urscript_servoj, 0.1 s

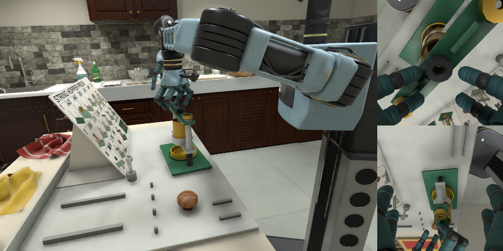R joints 114 22 -100 67 -55 92 23, 528 -71 241, -10 24 -97, -92 -38 0, 112, tips 18 -66 131, 19 66 131, -19 66 131, -19 -66 131. L joints 111 28 -97 93 -72 92 130, 472 82 182, 0 1 -100, 40 92 1, 37, tips 19 27 111, 19 -27 111, -19 -27 111, -19 27 111. Torso joints 659. Base. Camera 295 754 377, 19 -92 -34, -98 -18 -4
servoj([1.9933, 0.3883, -1.7409, 1.1689, -0.9685, 1.6143, 0.4030]) # right
rq_move(0) # right
set_thumb([0.018, -0.066, 0.131]) # right
set_index([0.019, 0.066, 0.131]) # right
set_middle([-0.019, 0.066, 0.131]) # right
set_ring([-0.019, -0.066, 0.131]) # right
servoj([1.9299, 0.4909, -1.6909, 1.6171, -1.2589, 1.6127, 2.2689]) # left
rq_move(170) # left
set_thumb([0.019, 0.027, 0.111]) # left
set_index([0.019, -0.027, 0.111]) # left
set_middle([-0.019, -0.027, 0.111]) # left
set_ring([-0.019, 0.027, 0.111]) # left
set_torso([0.659])
set_base([0.000, 0.000, 0.0000])

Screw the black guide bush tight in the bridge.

servoj([1.9461, 0.5044, -1.7145, 1.6202, -1.2453, 1.6019, 2.5591]) # left
